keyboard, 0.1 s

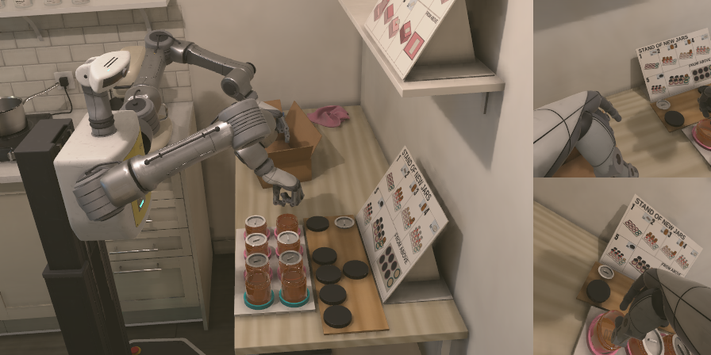R 13 986 1513, 0 100 2, 98 0 -20, 4, tips 17 36 122, 19 65 124, 7 47 80, -11 44 71. L -27 873 1752, 4 94 -34, -99 0 -12, 55, tips 11 -2 134, 16 -100 136, 7 -47 80, -11 -44 71. Base. Camera 1101, -3 50 86, 100 5 0

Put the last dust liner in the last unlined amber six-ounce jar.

R> d27 f3 w5
